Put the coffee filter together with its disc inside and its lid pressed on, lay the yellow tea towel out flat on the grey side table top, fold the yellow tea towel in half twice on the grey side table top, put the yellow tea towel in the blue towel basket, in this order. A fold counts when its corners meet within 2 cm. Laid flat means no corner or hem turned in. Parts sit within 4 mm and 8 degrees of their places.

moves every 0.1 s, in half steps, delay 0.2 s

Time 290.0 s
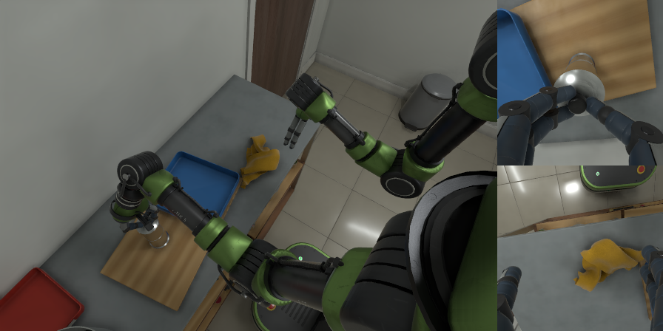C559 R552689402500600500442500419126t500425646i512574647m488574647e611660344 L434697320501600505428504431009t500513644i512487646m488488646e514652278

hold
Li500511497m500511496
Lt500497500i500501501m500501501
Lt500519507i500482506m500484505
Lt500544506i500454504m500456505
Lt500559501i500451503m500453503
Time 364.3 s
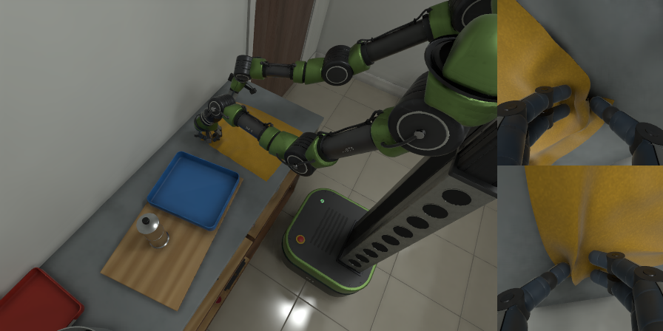C559 R487739478464592487475477406021t500480645i512518647m488518646e583658446 L469740428504598518401506488020t500519646i512482647m488482647e551673365

hold
Rt500498500i500502500m500502500 L503500501t500503500i500498500m500497500
R504500500 L501502502501500497500
R505500502t500495500i500505500m500505500 L499500503501502493500t500506500i500495500m500495500
R506500504 L493500503501502488500t500506500i500495500m500497500
R507498506t500493501i500505500m500505500 L488498503502502484500t500509501i500494500m500495500
R509498509t500493501 L484496503503504481500t500509501i500497500
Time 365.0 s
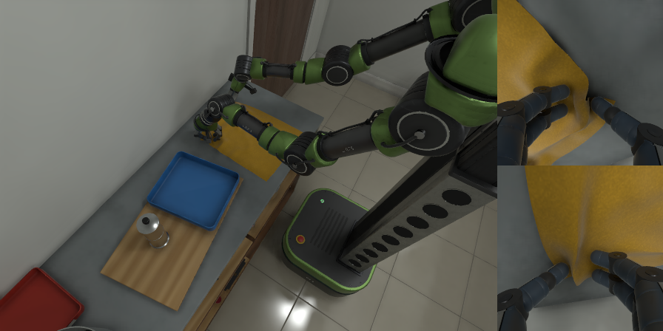C559 R487739479464592487475477406024t500479645i512520647m488520647e583658446 L469740429505598519401507489024t500521645i512480647m488479647e550672366

R509498511t500491501i500505500m500505500 L482494504503504483500t500511501i500496500m500495500
R509498511t500491501 L481496506t500511501
R509500511t500489500i500505500m500505500 L483498510t500512501i500495500m500495500
R509500511t500490500 L483500510
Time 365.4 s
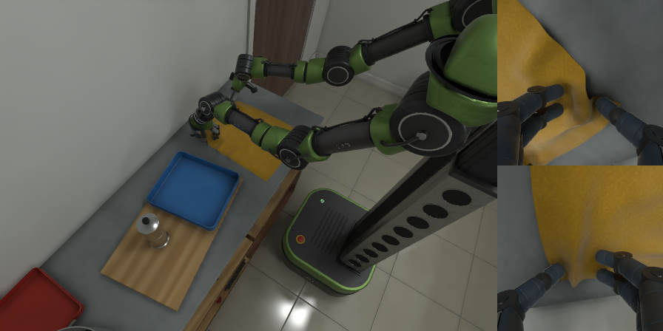C559 R488739480464592487475477406034t500474645i512525647m488525647e584659447 L467739429515597520402517491035t500527645i512474647m488474647e544668368

R511500510t500489500i500505500m500505500 L484500507t500512500i500495500m500495500
R511500510t500491500 L485500505
R510500508 L488502503
R509502505 L494502501
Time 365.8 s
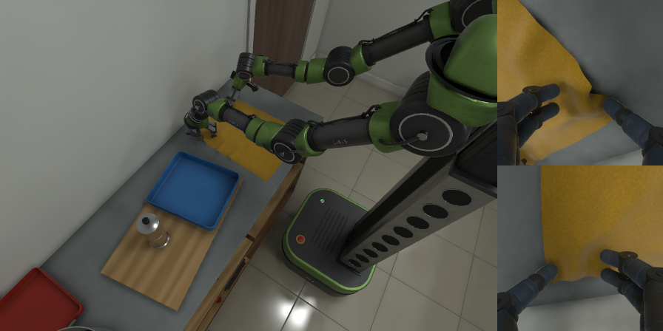C559 R489738482464592487475477406047t500466645i512530647m488530647e585660447 L463738431517596520402519491048t500534645i512470647m488469647e539664371

Rt500496501 Lt500503501
Rt500497501 Lt500503501
Rt500498501 Lt500502501
Lt500502501
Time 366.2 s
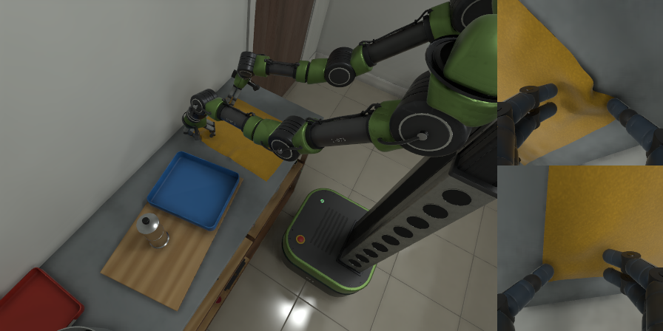C559 R490738483464592487475477406053t500463645i512533647m488533647e586661448 L462738431517596520402519491054t500538645i512467647m488467647e538662372

Rt500499501 Lt500501501
R504502498t500499501 L498502501t500501501
R504500498t500500501 L495502502t500500501
R503500497 L491502504
Rt500501501 L489502505t500501501
Rt500501500 L489500505
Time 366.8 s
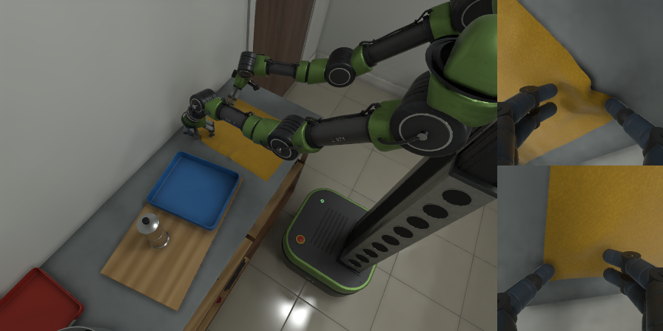C559 R490738483464592487475477406052t500463646i512533647m488533647e586661448 L461738432517597520402519491051t500535646i512467647m488467647e537662372

Rt500502500 L489500505
hold
Rt500502500 Lt500503500
hold
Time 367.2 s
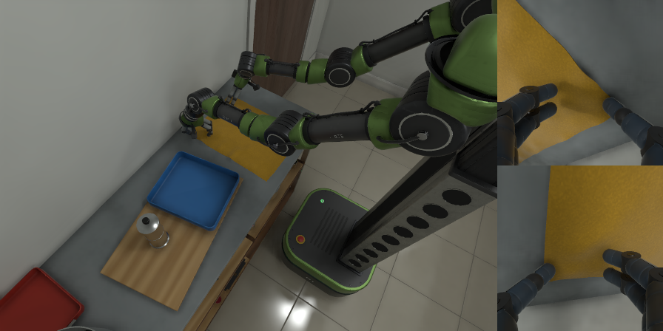C559 R490738483464592487475477406052t500464646i512533647m488533647e586661448 L459738433517596520402519491049t500534646i512467647m488467647e535659374

hold
Rt500502499
R503498497 L502498499
R503492497 L502490499
R502480499 L502480499t500503500
R502464499502496499500 L500462500498500501500t500501500
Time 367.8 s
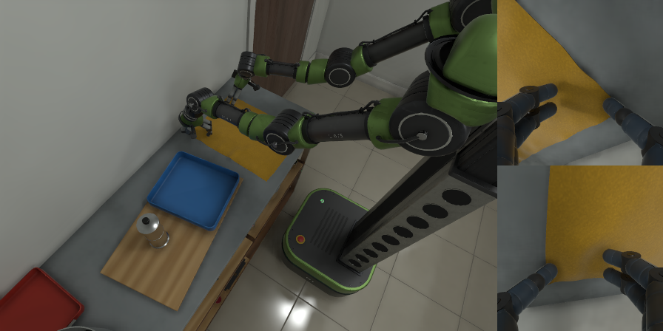C559 R491738483464592487475477406049t500467645i512533647m488533647e586661448 L458738433517596520402519491050t500534646i512467647m488467647e534658374

R504454500505488496500t500499500i500501500m500501500 L500454500497502503500t500499500i500499500
R507458501507480492500 L501456502495506504500
R505466502508474490500t500498500 L501466502494508505500m500499500
R503474503510470489500 L499472503493508508500
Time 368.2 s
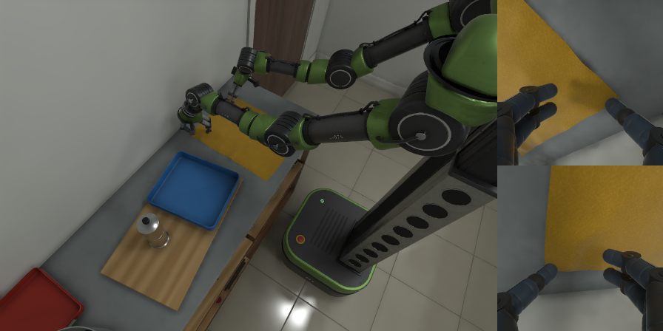C559 R491732483466593487478478405049t500466645i512533647m488533647e587662447 L458733433516597519402518492052t500536646i512467647m488467647e535660373

R501476502510468489500i500501500m500501500 L501474502493508508500i500499500
R502478499510468489500 L503476501493508508500
R502478499511468491500 L502474499493508508500m500499500
R502478499511468491500 L502474499494508507500
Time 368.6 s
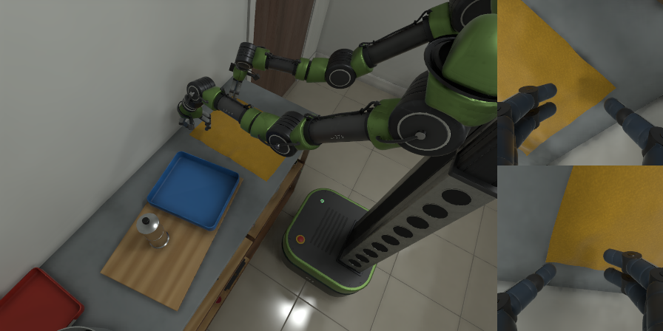C559 R491728483475596487494485401052t500465645i512534647m488534647e587662447 L458728433513598514401514496052t500535646i512466647m488467647e536660374

R503476501511468491500 L502474499494508507500
R503474501510468489500 L502476499493508508500
R503474501512468488500t500499500i500501500m500501500 L501478502493508508500t500501500i500499500m500499500
R503476501512468488500 L501478502493508508500
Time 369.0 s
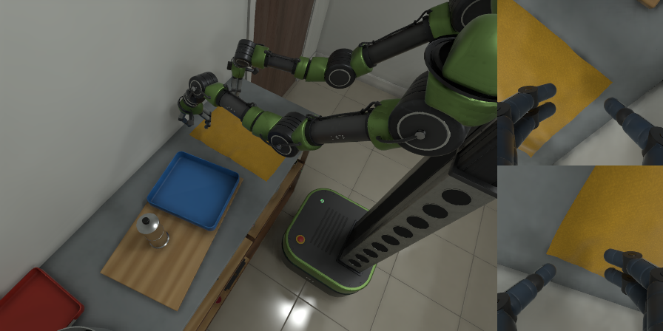C559 R491725483483598489512491401052t500465645i512534647m488534647e586661447 L457724433509599510400509500052t500535646i512466647m488466647e538661374

R504476500513468490500t500498500i500502500 L503478501493508508500i500498500m500499500
R504478500511468491500i500501500m500501500 L503476501493508508500m500499500
R504478500510468489500i500501500 L503476501493508508500t500501500m500499500
R503478501510470489500m500501500 L501476502493508508500
